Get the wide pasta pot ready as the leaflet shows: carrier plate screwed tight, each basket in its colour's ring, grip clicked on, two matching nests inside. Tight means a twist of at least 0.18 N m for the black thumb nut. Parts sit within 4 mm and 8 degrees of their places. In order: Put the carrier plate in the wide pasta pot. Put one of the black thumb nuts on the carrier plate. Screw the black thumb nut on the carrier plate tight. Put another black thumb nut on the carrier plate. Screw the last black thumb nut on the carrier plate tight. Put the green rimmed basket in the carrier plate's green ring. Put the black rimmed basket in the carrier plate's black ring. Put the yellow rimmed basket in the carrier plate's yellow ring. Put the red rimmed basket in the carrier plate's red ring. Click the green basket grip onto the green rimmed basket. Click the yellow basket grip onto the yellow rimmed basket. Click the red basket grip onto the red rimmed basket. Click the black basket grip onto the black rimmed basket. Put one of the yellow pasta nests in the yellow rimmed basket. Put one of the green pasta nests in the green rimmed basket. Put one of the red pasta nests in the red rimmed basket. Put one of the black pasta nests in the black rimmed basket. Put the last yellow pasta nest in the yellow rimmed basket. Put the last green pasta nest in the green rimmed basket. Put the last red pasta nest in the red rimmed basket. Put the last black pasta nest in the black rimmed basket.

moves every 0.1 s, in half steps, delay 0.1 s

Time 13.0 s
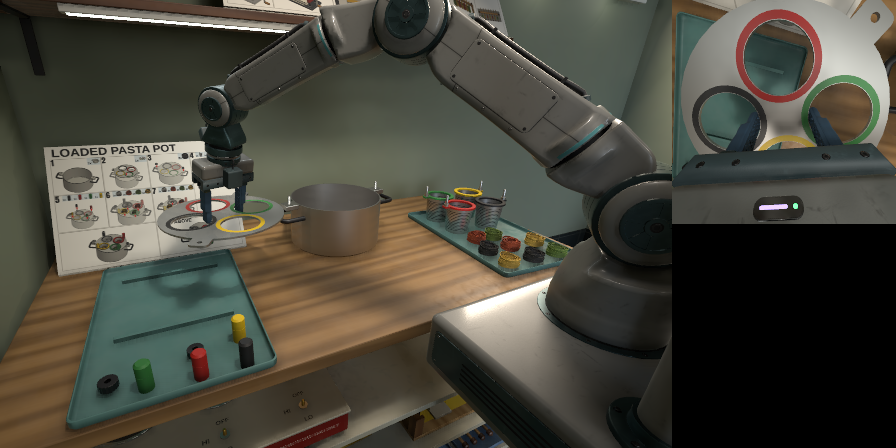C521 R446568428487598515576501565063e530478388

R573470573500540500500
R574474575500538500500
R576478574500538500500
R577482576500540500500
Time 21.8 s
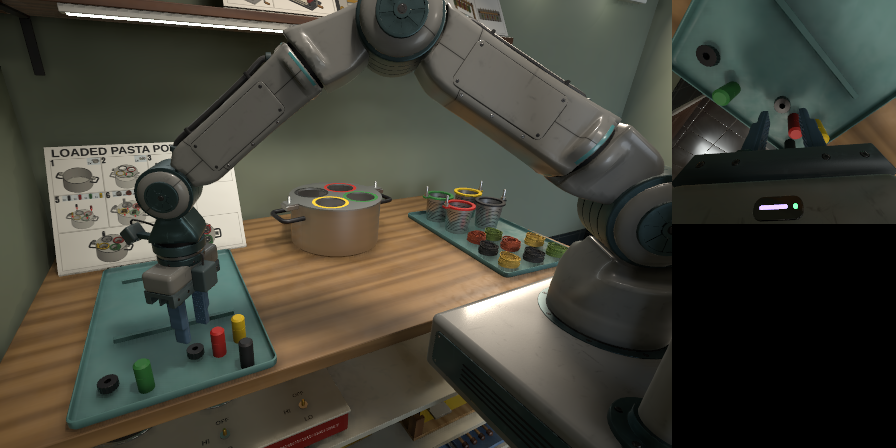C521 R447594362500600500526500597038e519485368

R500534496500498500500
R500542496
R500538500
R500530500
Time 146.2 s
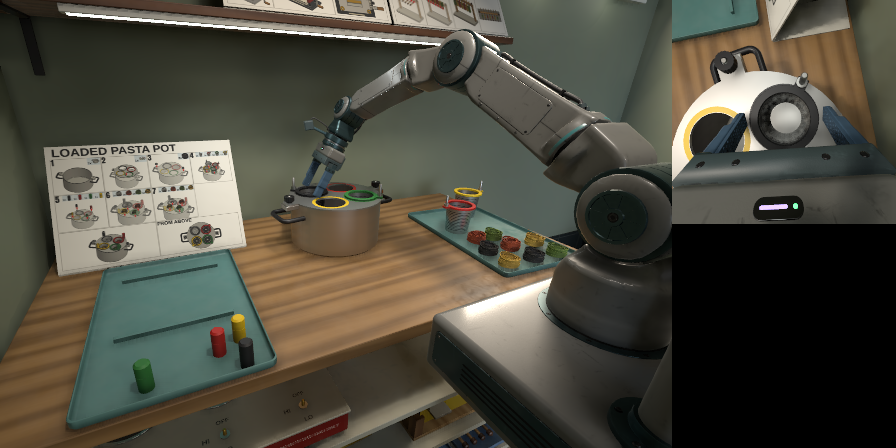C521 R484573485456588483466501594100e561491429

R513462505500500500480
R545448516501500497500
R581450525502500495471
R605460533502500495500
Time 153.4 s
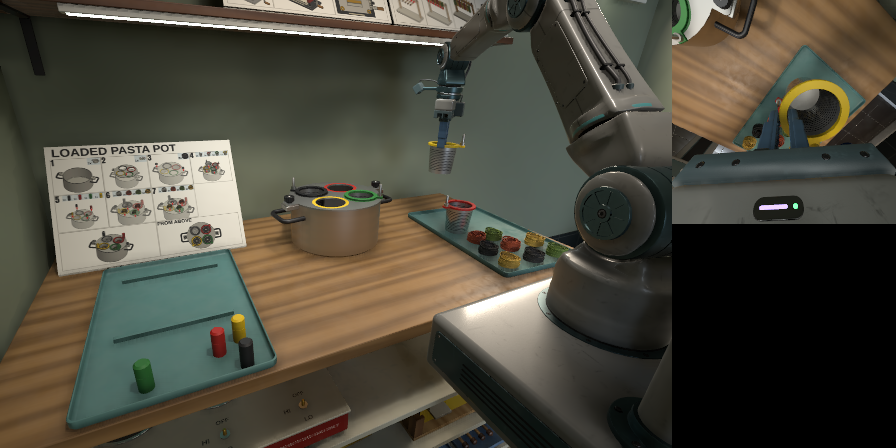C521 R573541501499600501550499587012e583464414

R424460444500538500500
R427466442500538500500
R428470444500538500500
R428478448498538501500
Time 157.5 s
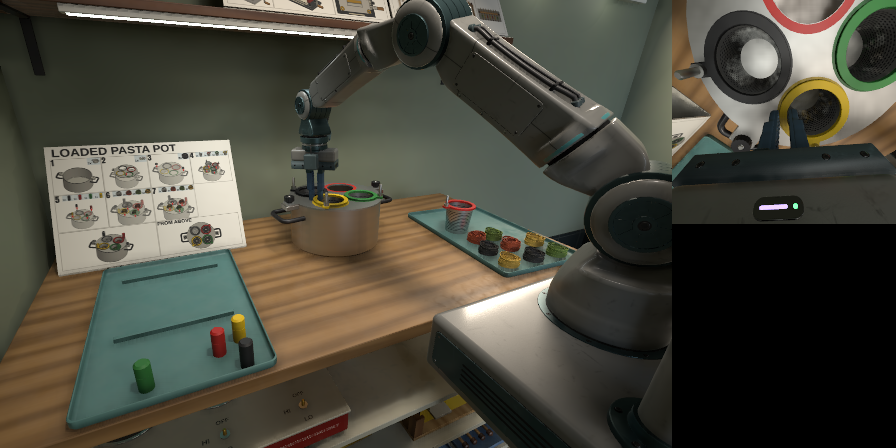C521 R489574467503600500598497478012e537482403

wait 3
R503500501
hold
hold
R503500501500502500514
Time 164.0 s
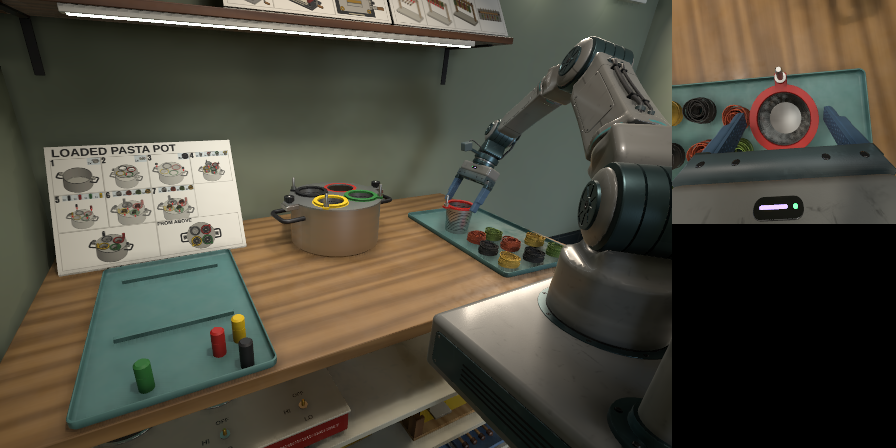C521 R595586501456588482463501593102e624492434

hold
hold
R498500501
R496500500
hold
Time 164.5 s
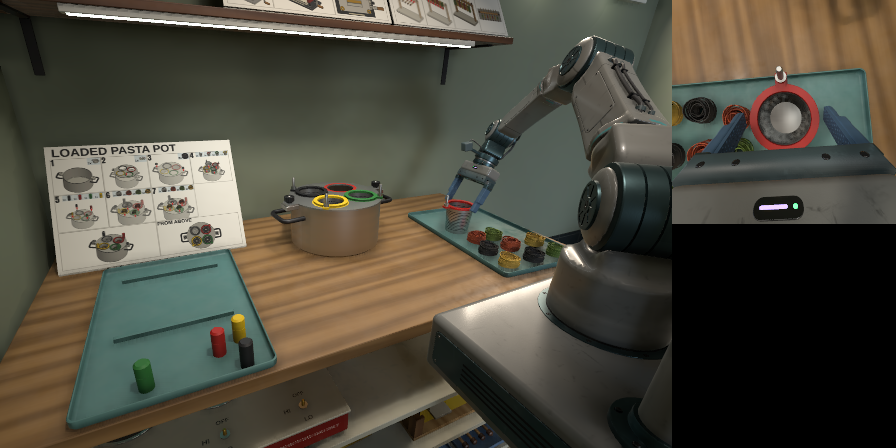C521 R595586501456588482463501593102e624492434

hold
hold
R500500500500500500460
R500500500500500500460
R500500500500500500460
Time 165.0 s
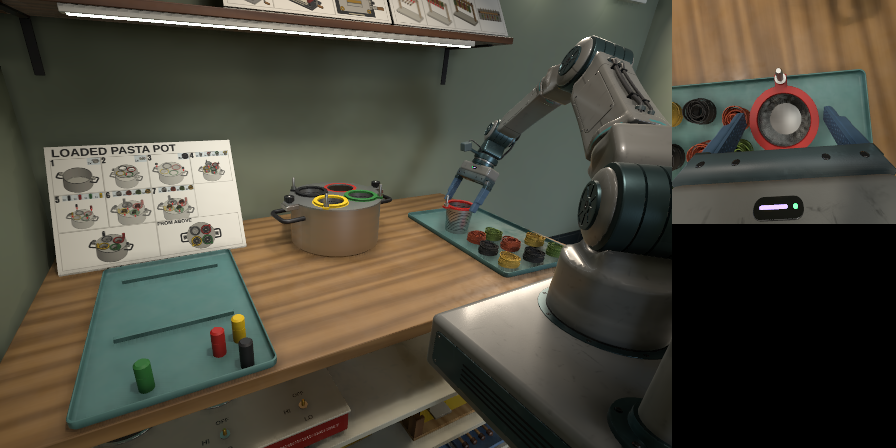C521 R595586501456588482463501593089e624492434

R500500500500500500490
R500496500500502500490
R500478500500502500490
R498456501
R485428501500510500500
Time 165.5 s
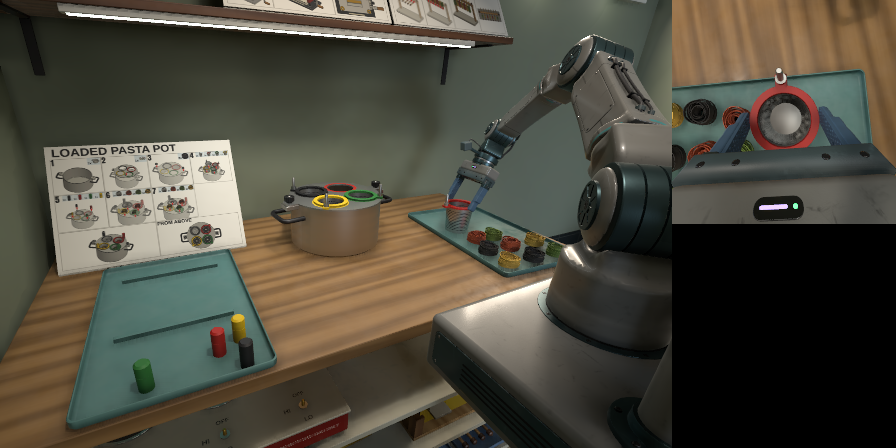C521 R595584501456588482464501593089e623490433

R470412501500520500500e476440469
R460416500500530500500
R453434500500536500500
R452450501500538500500
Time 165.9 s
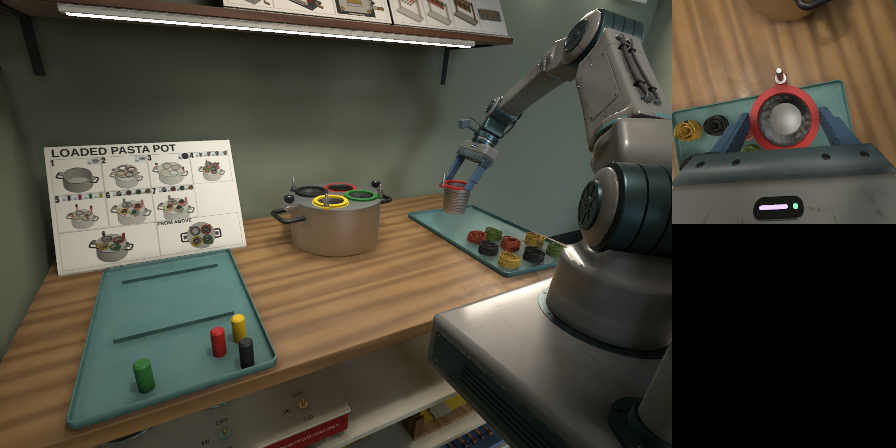C521 R588567501454588490479501598089e619478426

R453456503500538500500
R452462501500538500500
R452468501500540500500
R450470502500540500500
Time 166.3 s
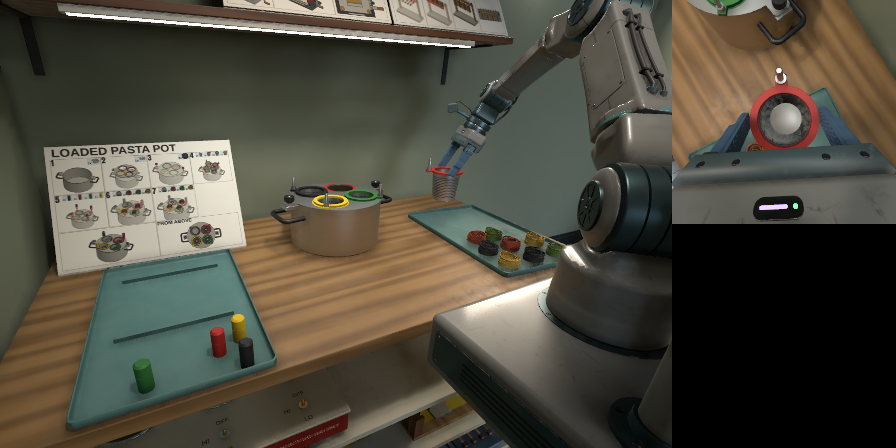C521 R578559502453588503507501600089e613469419

R450472502500540500500
R448474503500540500500
R448476503500540500500
R447476501500538500500
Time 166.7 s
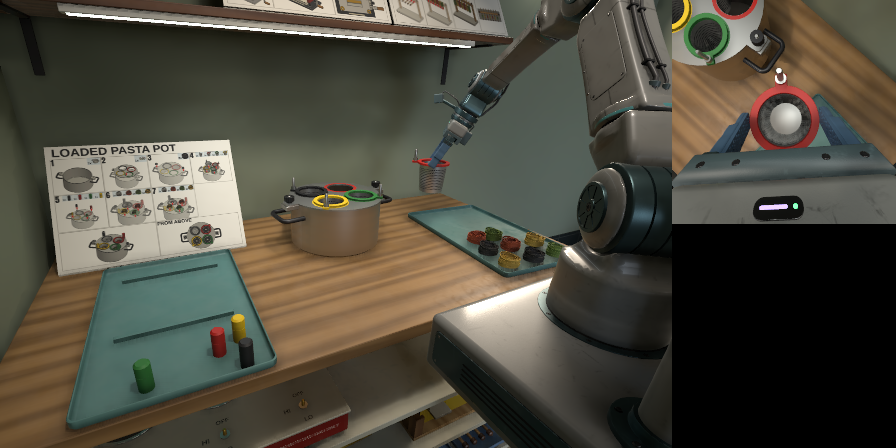C521 R568554502456588516536501593089e605462414

R446478499500538500500
R445480500500538500500
R445480500500540500500
R444482498500540500500
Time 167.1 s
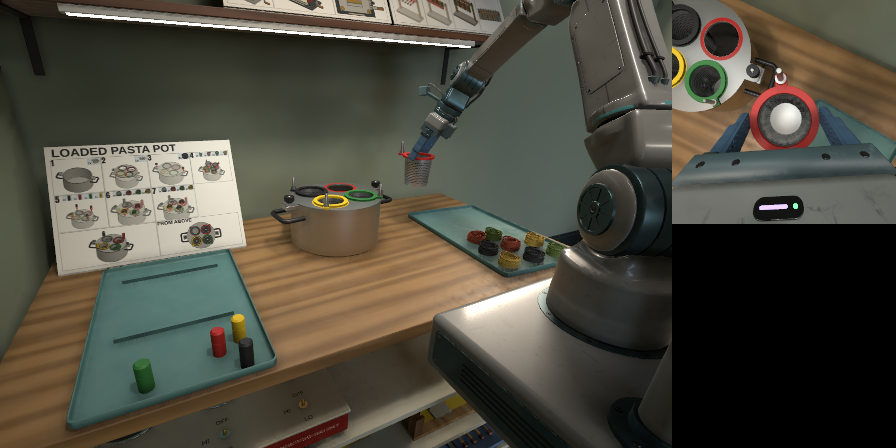C521 R556549503462588528560501580089e595458408

R445482498502540499500
R446486499502538499500
R445488500500538500500
R445490502500540500500
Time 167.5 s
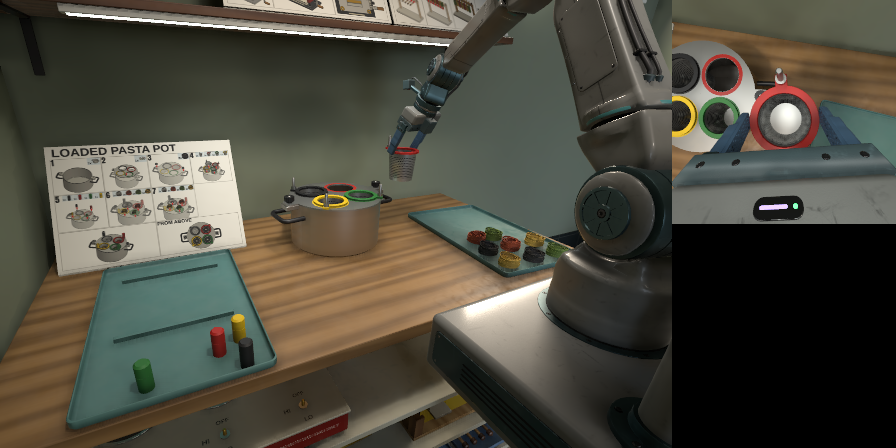C521 R545546502471588538580500560089e583456403

R445490500500540500500
R446490499500540500500
R446490499500540500500
R446492499500540500500
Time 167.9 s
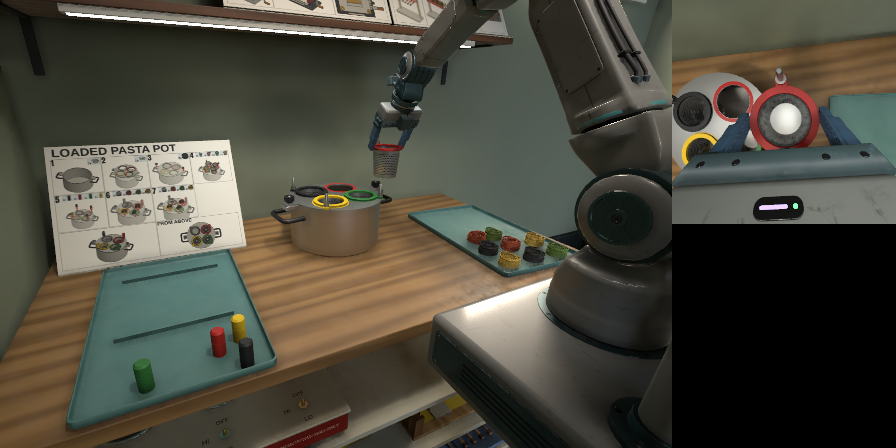C521 R534544502483588544594501534089e569458399

R445496498500540500500
R445498498500540500500
R443500497500540500500
R434506497500540500500
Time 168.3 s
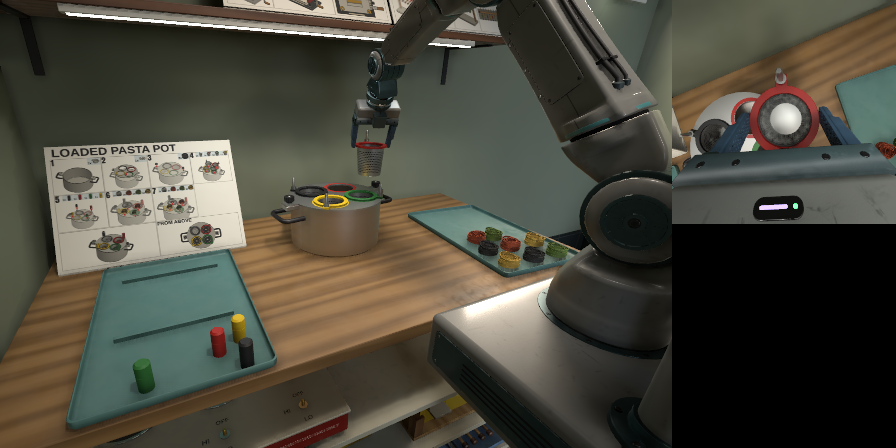C521 R523543502496588547600501506089e554463397

R427512496502536499500
R429524496502528499500
R440532496500518500500
R466532499
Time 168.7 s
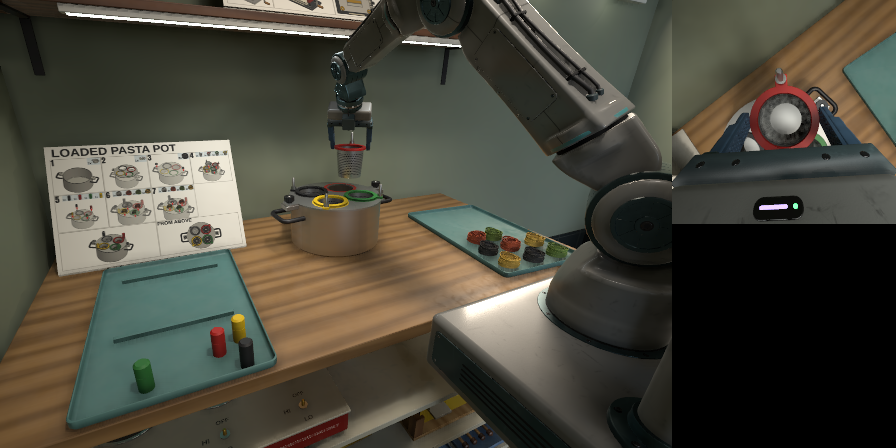C521 R508547501508588547599500483089e541474397

R489526501501502502500
R500514500
hold
hold
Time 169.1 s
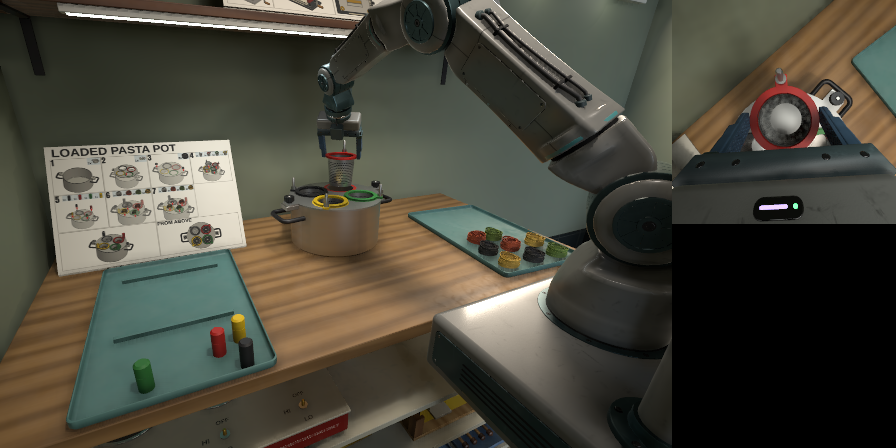C521 R505551501508588547598501481089e539476398

hold
R502504499
R502508499
R500514500500502500500
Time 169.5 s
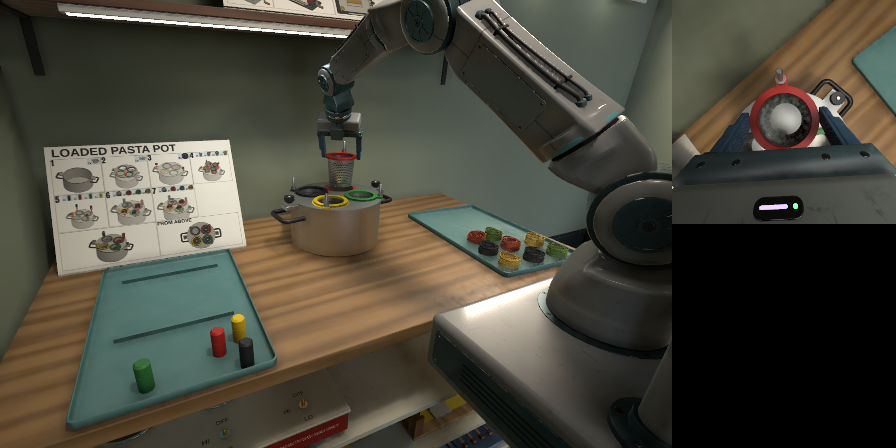C521 R505552501508588547598501481089e539476398

R497520499
R497540499
R500560500
R501570502
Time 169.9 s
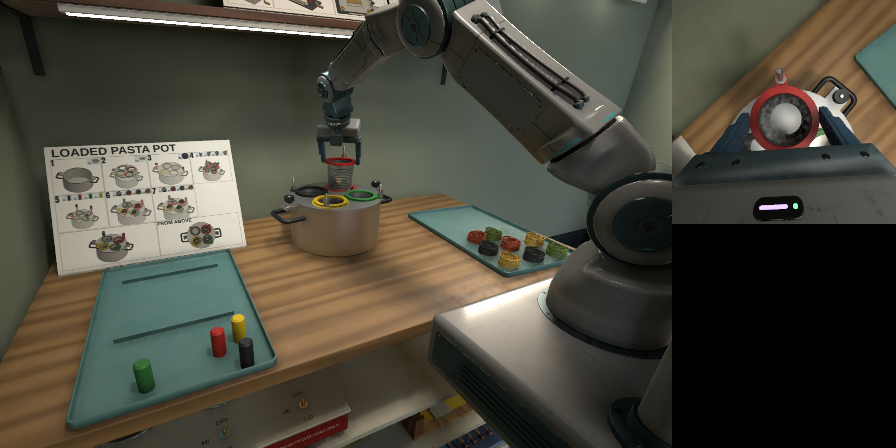C521 R505558501509588547598501480089e537479399

R501564502
R502546499
R501530497
R501520497
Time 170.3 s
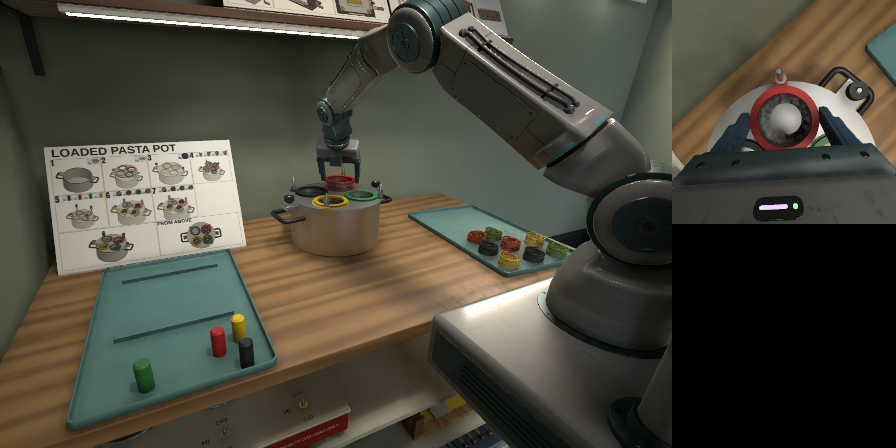C521 R505570501509588547598501480089e534483401

R500514500
R500506500
hold
hold
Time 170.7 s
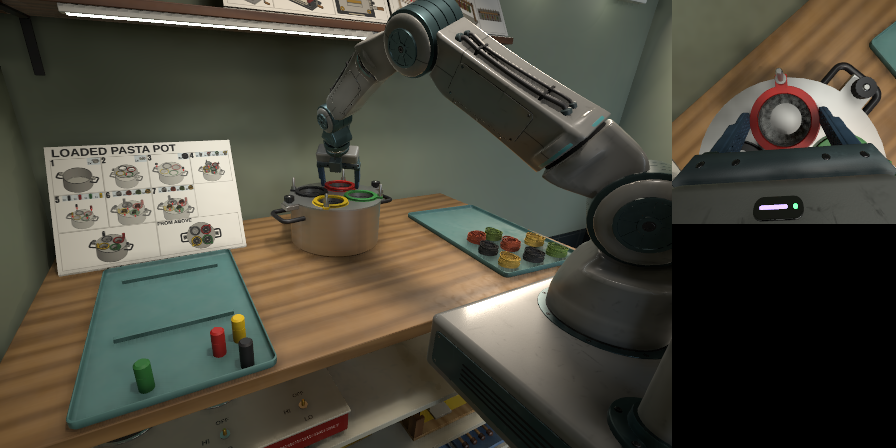C521 R505573501509588547598501480089e534484401

hold
hold
R501500502
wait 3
R500500500500500500514
R503500501500500500511
hold
